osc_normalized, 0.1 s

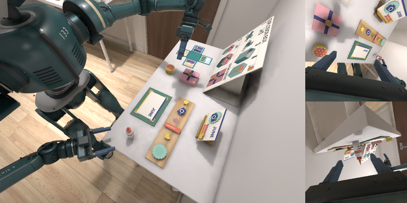R 336 -99 66, 61 74 -27, -77 64 0, 80. L 426 366 197, 8 -53 -85, 19 -83 53, 110. Base. Camera 589 -162 634, -28 46 -84, 86 50 -2

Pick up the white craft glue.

[0.003, 0.003, 0.001, 0.000, 0.000, 0.000, -0.45, 0.101, -0.152, -0.037, -0.010, 0.019, -0.040, -1.00, 0.000, 0.000, 0.000]
